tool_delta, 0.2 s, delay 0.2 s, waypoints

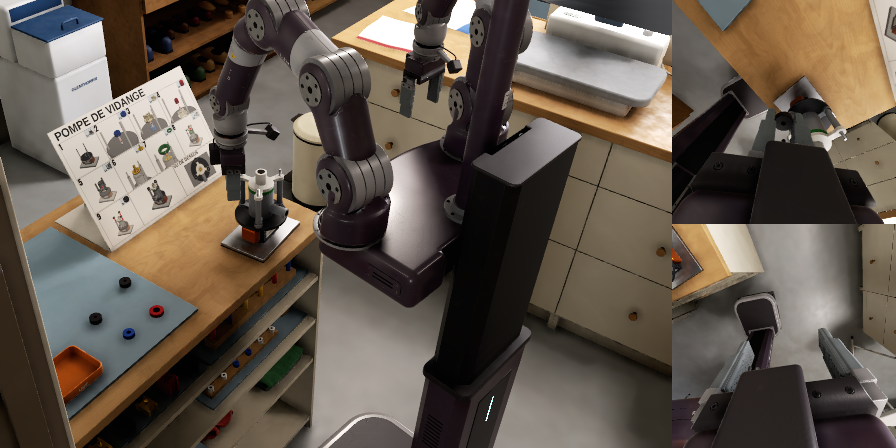R 246 850 1540, 0 100 0, 67 0 74, 94. L -164 964 1319, 1 100 0, -18 0 98, 25. Base. Camera 1159, 4 62 78, 100 -6 0

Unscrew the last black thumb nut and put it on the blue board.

R500500500500500500500 L567466538500501535476 B500499500
